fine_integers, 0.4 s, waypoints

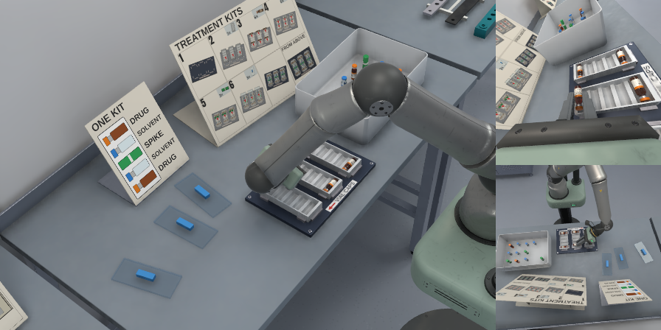R 508 132 61, 23 -79 -57, -94 -3 -35, 15. Camera -238 1083 1312, 48 -50 -72, -77 -64 -6
50779,13168,6117,16294,-18873,11851,1457

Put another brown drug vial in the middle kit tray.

50769,13165,5194,16295,-18871,11844,1051
